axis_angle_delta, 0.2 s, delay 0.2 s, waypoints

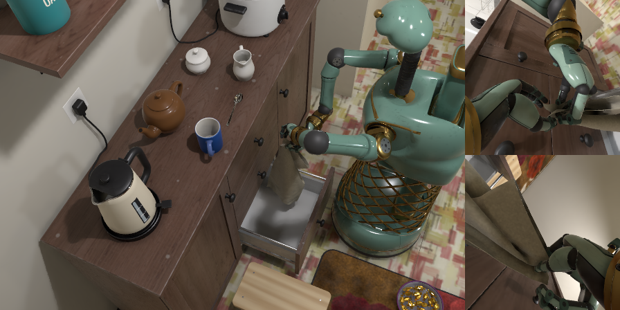R 378 134 585, 79 60 -14, -60 80 0, 0, tips 9 37 105, 18 41 105, 4 47 101. L 387 132 612, 35 15 -92, -58 81 -9, 30, tips 12 -17 104, 18 -60 106, 4 -60 105. Camera 16 1059 2068, 30 -46 -84, -90 -42 -10

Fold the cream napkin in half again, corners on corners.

right position: 0.0 0.0 0.1; thumb: 0.5 1.3 -0.4; index: -0.1 -0.8 -0.4; middle: -0.1 -0.3 -0.2
left position: 0.0 0.0 0.0; gripper: 1.6; thumb: 0.0 -0.6 0.0; index: 0.0 0.9 0.0; middle: 0.0 0.8 0.0
